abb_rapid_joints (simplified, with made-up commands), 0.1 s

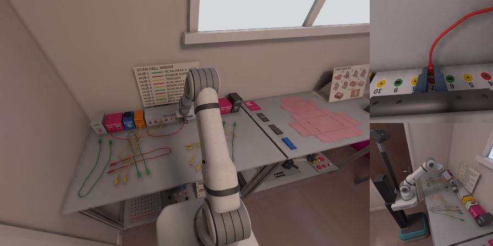R joints 2 45 95 3 18 -5, 717 -15 49, 36 0 -93, -1 100 0, 11. Torso joints 572. Base. Camera 4 132 727, 70 -16 -70, -22 -97 0
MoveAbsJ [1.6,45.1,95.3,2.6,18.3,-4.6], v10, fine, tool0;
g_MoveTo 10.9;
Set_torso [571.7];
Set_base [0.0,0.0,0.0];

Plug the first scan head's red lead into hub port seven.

MoveAbsJ [1.5,45.8,93.6,2.4,19.2,-4.4], v80, fine, tool0;
g_MoveTo 0.0;
